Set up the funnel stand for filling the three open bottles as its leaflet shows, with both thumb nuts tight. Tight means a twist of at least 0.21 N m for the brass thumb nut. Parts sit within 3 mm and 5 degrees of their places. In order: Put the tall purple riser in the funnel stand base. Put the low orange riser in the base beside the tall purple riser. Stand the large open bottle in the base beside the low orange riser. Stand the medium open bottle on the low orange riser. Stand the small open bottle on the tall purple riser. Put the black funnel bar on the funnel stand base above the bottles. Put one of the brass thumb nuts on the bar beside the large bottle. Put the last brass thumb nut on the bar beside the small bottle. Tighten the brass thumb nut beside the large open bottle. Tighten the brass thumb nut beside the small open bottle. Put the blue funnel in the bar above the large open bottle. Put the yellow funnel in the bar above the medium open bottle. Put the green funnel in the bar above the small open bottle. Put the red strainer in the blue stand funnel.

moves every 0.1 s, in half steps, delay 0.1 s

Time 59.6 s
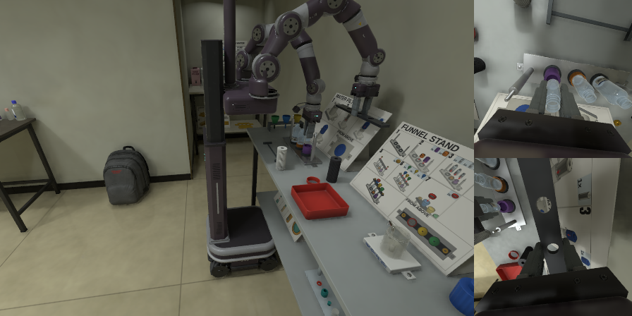C527 R637572495500600500599500516038e585468495 L590606511500600501485499599026e563489539

L496516500
hold
hold
hold
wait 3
L498498504
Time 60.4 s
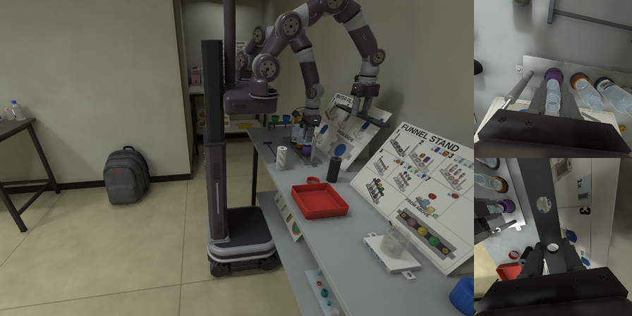C527 R637572495500600500599500516038e585468495 L590609510500600500485500599026e563493538

hold
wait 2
L499500503
L503504505
L503506505
L502506503
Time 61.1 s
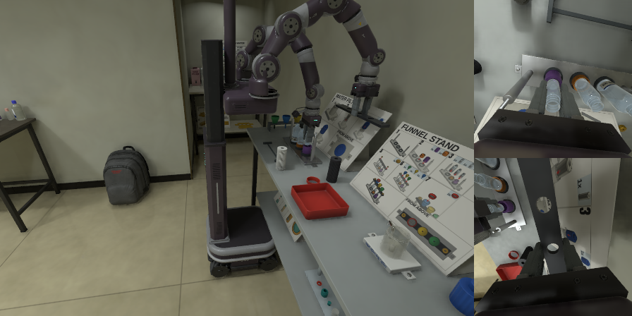C527 R637572495500600500599500516038e585468495 L590609511500600500485500599026e564493538

L499504503
L497504502
L496506500
L497506502
L498506504
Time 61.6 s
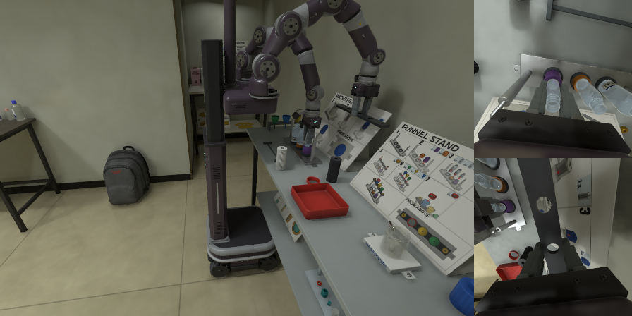C527 R637572495500600500599500516038e585468495 L590611511500600500485500599026e564495538

L499508503
hold
L498500501
hold
hold
L498498501500500500515
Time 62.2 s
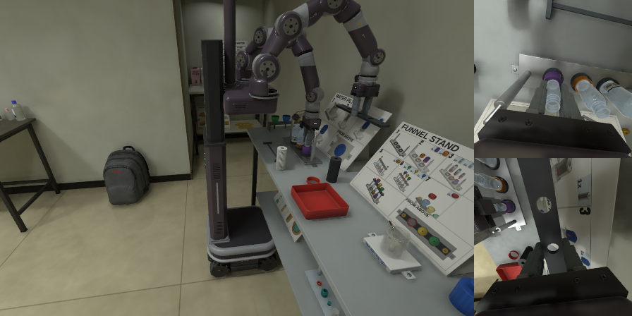C527 R637572495500600500599500516038e585468495 L590613511500600500485500599026e565496537

hold
hold
hold
L497486502
L499462503
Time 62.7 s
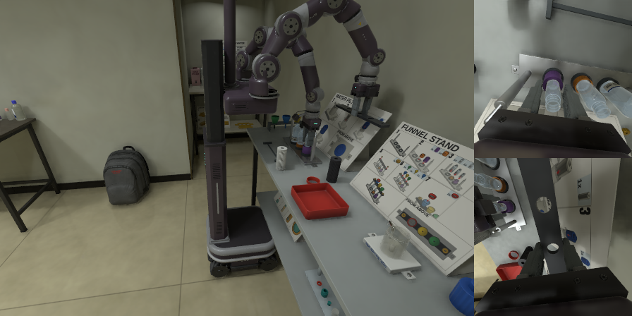C527 R637572495500600500599500516038e585468495 L591613511500600500485500599041e565496537

L500442504500502500500
L502430508
L509432525500510500500
L519440549500522500500
L527452568502530499500
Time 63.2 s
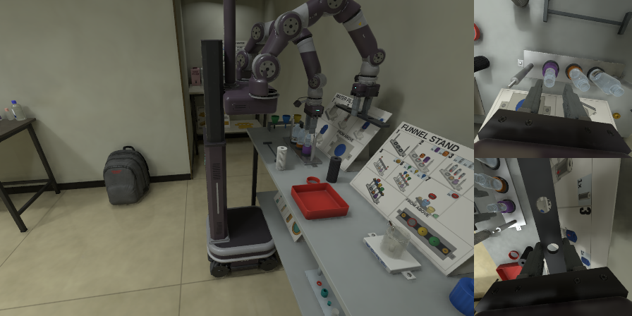C527 R637572495500600500599500516038e585468495 L592597515500600500491500600041e562485542

L533458575502534499500
L534462577501536502500
L533466575501536502500
L531470575502536499505
L526472575502538499500
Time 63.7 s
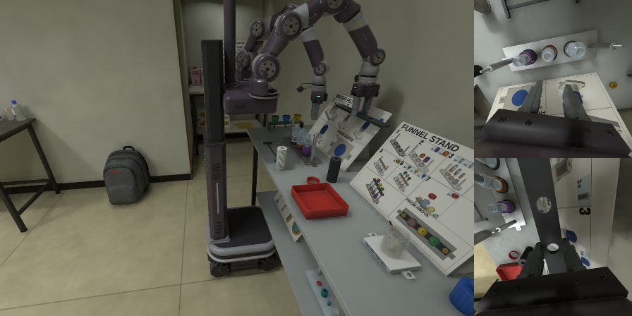C527 R637572495500600500599500516038e585468495 L602587534500600499523501597041e564475556

L524474576502538499500
L527476577502536499500
R488500507 L531478579502536499500
R470504519 L534482580502536499500
R449508536 L533490578501536497505
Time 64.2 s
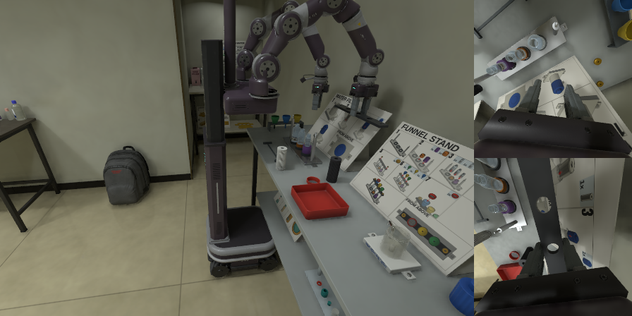C527 R635573496500600500599500516038e585468495 L610580555500600499555501583046e566470569

R429512549 L531496575497536495500
R416514559 L530500573496536493500
R410516565 L529500576496536493500
R411520566 L528506578496534493500
R415522564 L528514578494534494500
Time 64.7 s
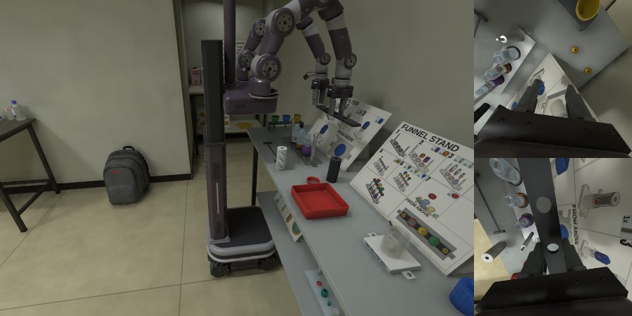C527 R615577510501600499599499516038e576463502 L618580575504600494580500560051e569470581

R417524561 L529524576495536496500
R418526558 L532534574495536496500
R422528553 L533550571494534497500
R430528547 L531568567494532497500
R449530536 L526582559495528496500
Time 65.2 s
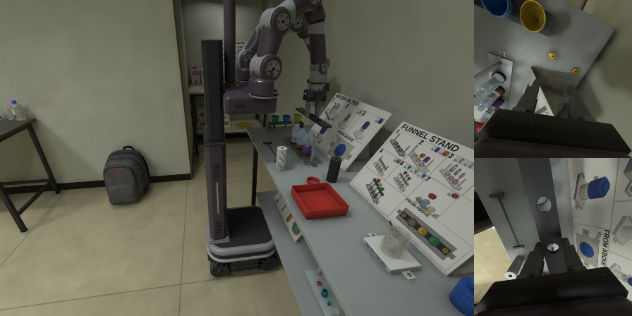C527 R593585526501600499599499516038e569463513 L627590595503599486595501531051e577480595

R473530522 L519596546498522497500
R490522510 L513598534498514497500
L506592522498508497500
L501572511501504497500
L498550504
